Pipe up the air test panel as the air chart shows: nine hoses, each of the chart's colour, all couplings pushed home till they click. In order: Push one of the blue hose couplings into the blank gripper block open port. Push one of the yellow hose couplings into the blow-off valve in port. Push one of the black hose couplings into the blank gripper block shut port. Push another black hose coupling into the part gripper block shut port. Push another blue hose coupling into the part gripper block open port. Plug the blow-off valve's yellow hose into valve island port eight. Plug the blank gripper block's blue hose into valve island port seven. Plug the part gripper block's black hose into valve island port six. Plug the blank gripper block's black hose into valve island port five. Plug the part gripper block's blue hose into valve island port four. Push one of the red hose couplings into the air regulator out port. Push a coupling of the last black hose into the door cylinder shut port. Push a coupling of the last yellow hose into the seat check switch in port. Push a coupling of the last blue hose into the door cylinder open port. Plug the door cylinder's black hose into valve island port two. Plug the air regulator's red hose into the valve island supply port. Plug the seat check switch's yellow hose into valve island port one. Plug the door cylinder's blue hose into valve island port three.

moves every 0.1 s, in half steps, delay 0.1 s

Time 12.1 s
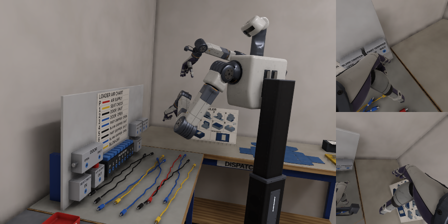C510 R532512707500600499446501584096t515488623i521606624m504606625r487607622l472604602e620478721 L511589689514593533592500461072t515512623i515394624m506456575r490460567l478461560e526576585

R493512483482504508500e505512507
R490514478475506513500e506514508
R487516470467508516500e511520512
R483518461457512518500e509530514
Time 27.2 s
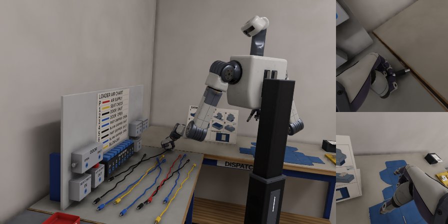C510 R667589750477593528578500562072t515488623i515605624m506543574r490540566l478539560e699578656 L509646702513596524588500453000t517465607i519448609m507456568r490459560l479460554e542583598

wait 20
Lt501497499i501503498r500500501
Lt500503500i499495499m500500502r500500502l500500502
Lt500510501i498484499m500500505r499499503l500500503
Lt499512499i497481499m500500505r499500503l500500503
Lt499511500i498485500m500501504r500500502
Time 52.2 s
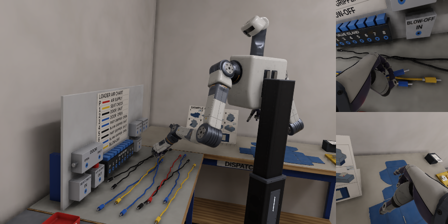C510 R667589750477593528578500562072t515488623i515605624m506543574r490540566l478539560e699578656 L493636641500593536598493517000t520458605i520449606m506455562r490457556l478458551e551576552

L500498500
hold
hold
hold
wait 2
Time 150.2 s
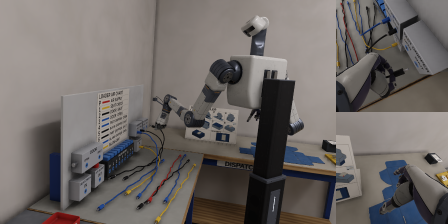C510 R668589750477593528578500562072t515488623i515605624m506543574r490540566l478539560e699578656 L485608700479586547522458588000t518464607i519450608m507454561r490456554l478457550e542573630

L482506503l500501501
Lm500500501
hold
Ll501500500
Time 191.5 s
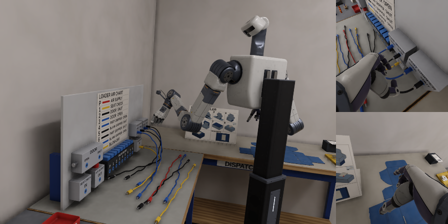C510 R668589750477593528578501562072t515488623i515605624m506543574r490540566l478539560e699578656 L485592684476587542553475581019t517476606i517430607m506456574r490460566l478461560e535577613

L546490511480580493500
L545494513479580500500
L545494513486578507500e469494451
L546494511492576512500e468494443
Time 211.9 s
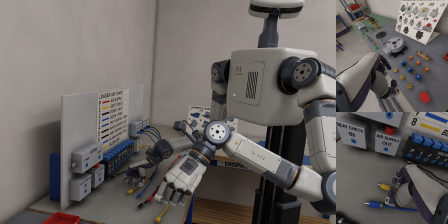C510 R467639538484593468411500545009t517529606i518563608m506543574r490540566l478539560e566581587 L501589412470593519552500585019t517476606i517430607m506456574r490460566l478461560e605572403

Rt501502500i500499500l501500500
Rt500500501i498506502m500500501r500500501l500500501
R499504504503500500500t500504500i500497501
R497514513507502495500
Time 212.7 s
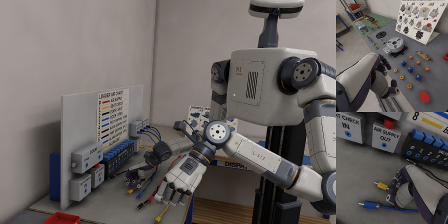C510 R466643541487596474411500546001t518535606i518558608m506543574r490541566l479539560e565581586 L501589412470593519552500585019t517476606i517430607m506456574r490460566l478461560e605572403

R499516502t500500499i500498499m500501500r500499500l500500499
R500508500t501506497i501494497m500500498r500500498l500500499
Rt499498503i499504503m500500502r500500501l500500501
Rt499497504
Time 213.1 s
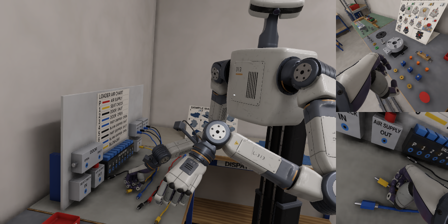C510 R466646542487596475411500546000t518539604i519553605m506544573r490540565l479539559e564581585 L501589412470593519552500585019t517476606i517430607m506456574r490460566l478461560e605572403

Rt499496504i499505503m500500502
Rt499496504
Rt500496503i500501500
Rt499495503
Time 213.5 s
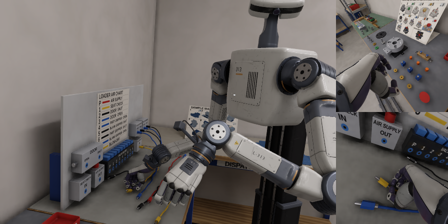C510 R466646542487596475411500546000t518539606i519557608m506543575r490540566l478539559e564581585 L501589412470593519552500585019t517476606i517430607m506456574r490460566l478461560e605572403

hold
hold
hold
R503504497t500487502i499507500
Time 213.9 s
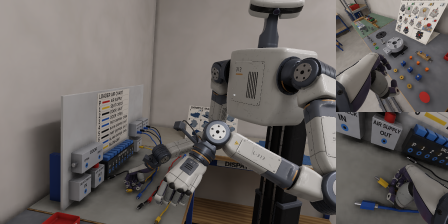C510 R466646542487596475411500546000t518538606i519557608m506543575r490540566l478539559e564581585 L501589412470593519552500585019t517476606i517430607m506456574r490460566l478461560e605572403

R505504497t498474501i497519500
R508504494t497470500i497518500
R510504495t497477498
R510504495t498487497
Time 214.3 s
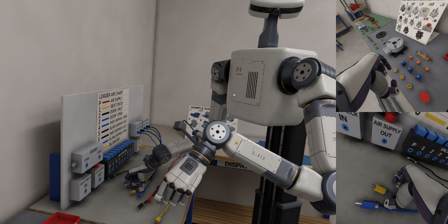C510 R466646542487596475411500546025t517518607i516573608m506543575r490540566l478539559e565581585 L501589412470593519552500585019t517476606i517430607m506456574r490460566l478461560e605572403

R512508495t499493496
R511504496t500496496
R514496493500500500500t500497495
R525478477493500505500t500499495
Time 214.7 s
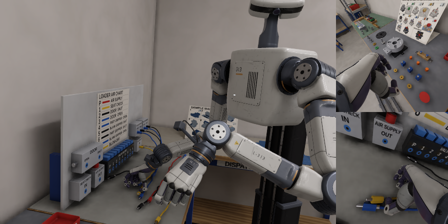C510 R468645541487596475411500546035t515510608i516577608m506543575r490540566l478539559e566581585 L501589412470593519552500585019t517476606i517430607m506456574r490460566l478461560e605572403

R536462462485500508500t501500495e541496502
R529468470486500507500t501502497e533496502
R515486486t501503499e514498502
Re503500500
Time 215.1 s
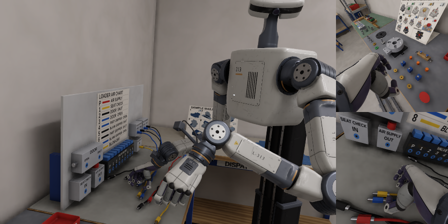C510 R473640535484594469411500546031t515514607i516577608m506543575r490540566l478539559e572581585 L501589412470593519552500585019t517476606i517430607m506456574r490460566l478461560e605572403

hold
R497500500t500501500
hold
R500500500498498499500t501504500i501494500
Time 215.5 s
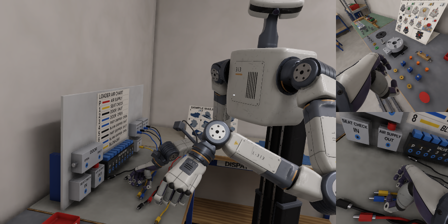C510 R473640535484593468411500546029t516516607i516577608m506543575r490540566l478539559e572581585 L501589412470593519552500585019t517476606i517430607m506456574r490460566l478461560e605572403

R504508498495484488500t502513500i502488500
R505516497491470476500i502488500
R507522498490460469500i500494500
R507524498489460467500i500497499
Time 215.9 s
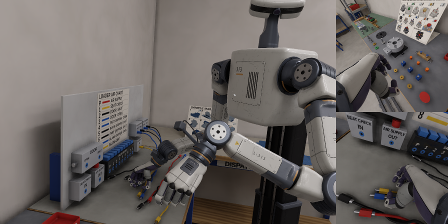C510 R474641534494593464408508537013t517527607i518566608m506543575r490540566l478539559e567579591 L501589412469593519552500585019t517476606i517430607m506456574r490460566l478461560e605572403

R507532501493470475500t499497500i500496499
R504538501496482483500t500502497i502489495m500500498r500500498l501500498
R506528500t500501499i500499500m500501500r500500501l501500500
R508520499t501509497i501495499m500500498r500500499l500500499
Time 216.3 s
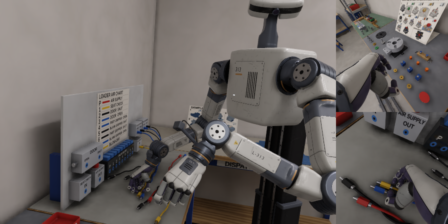C510 R475646534517590460405525516006t517529606i519557604m506543573r490540565l479539558e553573600 L501589412470593519552500585019t517476606i517430607m506456574r490460566l478461560e605572403

R510518501501498496500t500501501i498508504m500500501r500500501l500500501
Ri498508505
R508518499t500496502i498511505
Rt500497502i498511506
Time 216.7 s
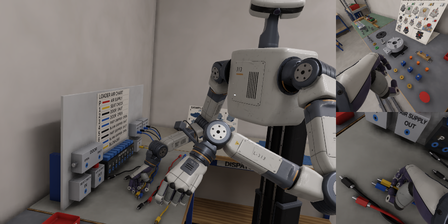C510 R476646534518590461404525515003t518532606i519558605m506543574r490540566l479539559e553573600 L501589412469593519552500585019t517476606i517430607m506456574r490460566l478461560e605572403

Ri498512506
Ri497512506
Ri497512505
Ri497512505
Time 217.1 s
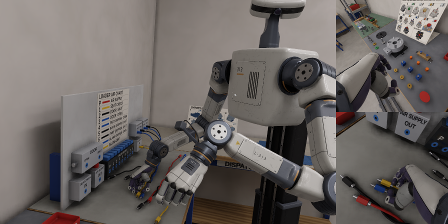C510 R476646534517590461404525515006t518530607i518560607m506543574r490540566l479539559e554573600 L502589412469593519552500585019t517476606i517430607m506456574r490460566l478461560e605572403

Ri497513505
Rt500505500i500500503
Ri500498502
Rt500505499i500497501
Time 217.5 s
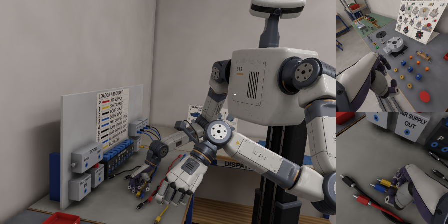C510 R476646534517590461404524515006t518531607i518560607m506543574r490540566l479539559e554573600 L502589412469593519552500585019t517476606i517430607m506456574r490460566l478461560e605572403

Rt499504499i500497501
Ri500497501
Rt499499500
Rt500497500i500497501
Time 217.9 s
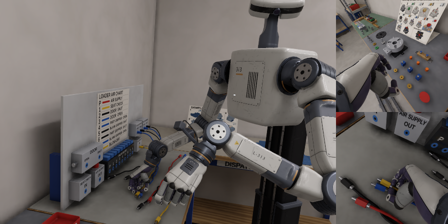C510 R475646534517590461404525515000t518535607i519555607m506543574r490540566l479539559e553573600 L501589412470593519552500585019t517476606i517430607m506456574r490460566l478461560e605572403

Ri500497501
Ri500497501
Ri500497501
hold
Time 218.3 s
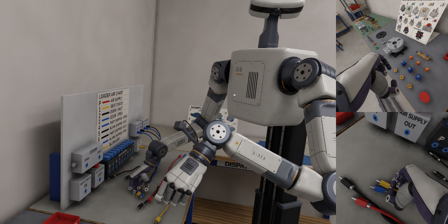C510 R475646534518590461404525515000t518532606i519551607m506543574r490540566l479539559e553573600 L501589412470593519552500585019t517476606i517430607m506456574r490460566l478461560e605572403

Rt500501500i500501501
Rt500510496i501494496m500500499r500500499l500500499
Rt502520489i503486489m500500497r500500497l500500497
R508512497t503526483i504480483
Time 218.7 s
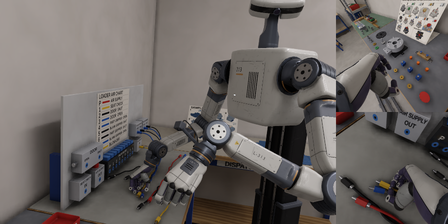C510 R476647535518590461405526515000t518533606i520549606m506543574r490540566l479539559e553573600 L501589412469593519552500585019t517476606i517430607m506456574r490460566l478461560e605572403

R504504498t503525484m500500497r500500497l501500497
R501496498t503525484i504482486m500500497r500500497l501501498
R501484498m500500497l501501498e494492510
R503468500t505527481i506478480m500500497r500500497l500500498
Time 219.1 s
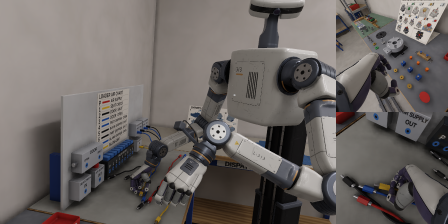C510 R476646534519590461405527515000t517535607i520549607m507544570r491540562l479540555e553573600 L501589412470593519552500585019t517476606i517430607m506456574r490460566l478461560e605572403

R500452500t504524484i505479482m500500497l500500498
R501454498t503521487i504482485m500500497r499501497l500500498
R501472498t503517491i503486489m500500497l500501498
Rm500500497r500501498l500501498
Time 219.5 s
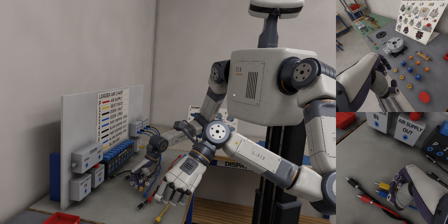C510 R477638534519590461405527515000t516535607i519549608m507544566r490540559l479540553e552571603 L501589412470593519552500585019t517476606i517430607m506456574r490460566l478461560e605572403

Rt503515491i503487489m500501498r500501498
Rm500501498r500501499l500501499
Rm500501499r500502499
hold
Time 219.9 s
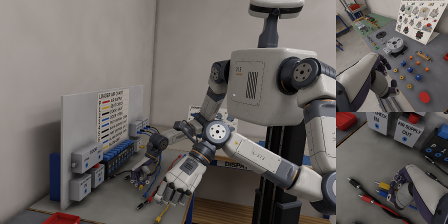C510 R477637534520590461405527515000t516535607i519550609m507545563r490542556l478541551e552571604 L501589412470593519552500585019t517476606i517430607m506456574r490460566l478461560e605572403

hold
hold
R500468503r499500500
R499436510500506500500
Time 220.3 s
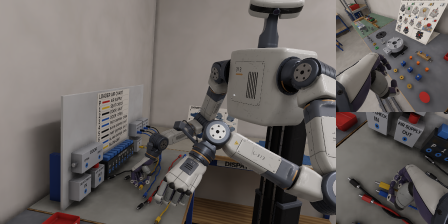C510 R477637534520590461405527515000t516535607i519550609m507545562r490543556l478542551e552571604 L501589412470593519552500585019t517476606i517430607m506456574r490460566l478461560e605572403

R497414543502522507500t503516491i504485489
R495418578502542513500t503519489i504483487
R496438611505560515500t504521487i505481484
R495462626508570518500t504523485i505479482
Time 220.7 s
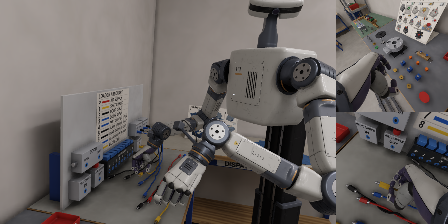C510 R476623542510591460407523529000t516536607i519550609m507545562r490543556l478542551e557567609 L501589412470593519552500585019t517476606i517430607m506456574r490460566l478461560e605572403

R494478634511572518500t505525482i506478479e584508483
R492482637515574516500t505527480i506476477e569514473
R490482638517574515500e546518466
R489482640518576513500e527524460
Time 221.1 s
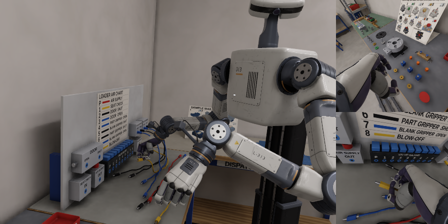C510 R474616567481593468429510570000t516536607i519550609m507545562r490543556l478542551e573568607 L501589412469593519552500585019t517476606i517430607m506456574r490460566l478461560e605572403

R494486644518576510500e509526460
R496494643520574507500e492528461
R502512643517572505500e481526464
R503526641516572503500e467526468
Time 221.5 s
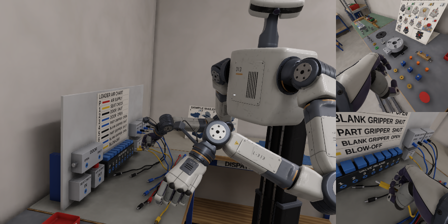C510 R472613596464593493472496596000t516536607i519550609m507545562r490543556l478542551e576572600 L501589412470593519552500585019t517476606i517430607m506456574r490460566l478461560e605572403

R506538641514570502500e456522472
R503546636514566499500e440520477
R493568617511556499500e425514476
R479586593510544498500e414512477
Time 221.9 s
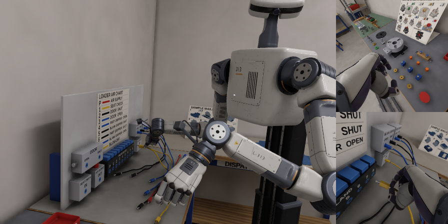C510 R473619625466592519519487597000t516536607i519550609m507545562r490543556l478542551e568577595 L501589412470593519552500585019t517476606i517430607m506456574r490460566l478461560e605572403

R475580555506526500500e426506481
R477558523
R487530502501502498500
hold
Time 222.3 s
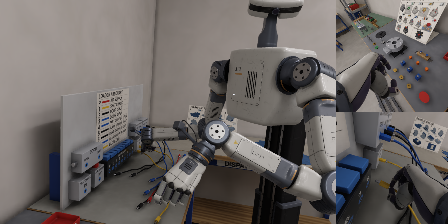C510 R469634639471591529538483591000t516536607i519550609m507545562r490543556l478542551e555578591 L501589412470593519552500585019t517476606i517430607m506456574r490460566l478461560e605572403

Rt505523484i505479481
R500500500t504519488i504482485m500501498r500501498l500501499
Rt503515491i503485488
Rt503514492i503486489m500500499r500501499
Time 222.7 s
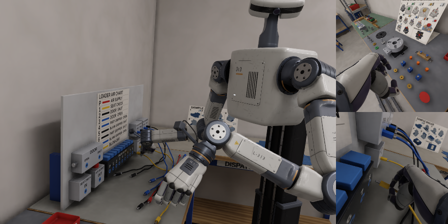C510 R469635639472591530538482591000t516536607i519550609m507545562r490543555l478542550e553578591 L501589412470593519552500585019t517476606i517430607m506456574r490460566l478461560e605572403

Rm500500501r500500501l500499500
hold
Rm500500501l501499501
hold
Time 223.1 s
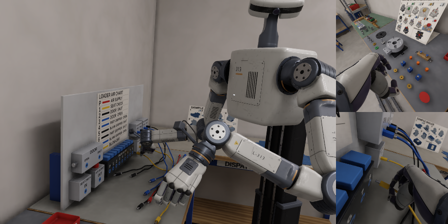C510 R469635639472591530538482591000t516536607i519550609m507546562r490543555l477542550e553578591 L501589412470593519552500585019t517476606i517430607m506456574r490460566l478461560e605572403

hold
hold
hold
hold
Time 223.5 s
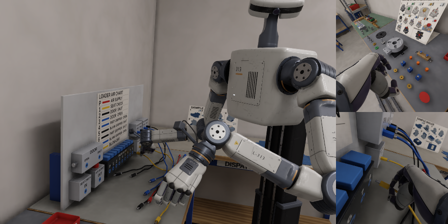C510 R469635639472591530538482591000t516536607i519550609m507546562r490543556l478542551e553578591 L501589412470593519552500585019t517476606i517430607m506456574r490460566l478461560e605572403

hold
hold
hold
hold
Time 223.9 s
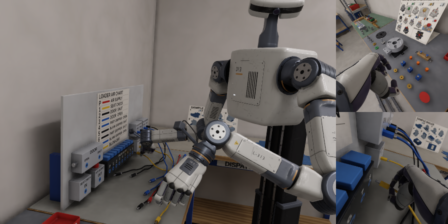C510 R469635639472591530538482591000t516536607i519550609m507546562r490543556l478542551e553578591 L501589412470593519552500585019t517476606i517430607m506456574r490460566l478461560e605572403

hold
hold
hold
hold
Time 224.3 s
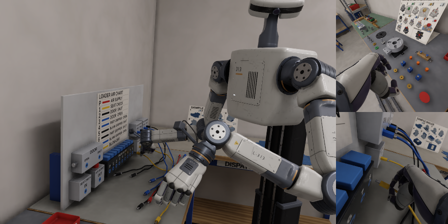C510 R469635639472591530538482591000t516536607i519550609m507546562r490543556l478542551e553578591 L501589412470593519552500585019t517476606i517430607m506456574r490460566l478461560e605572403

hold
hold
hold
hold
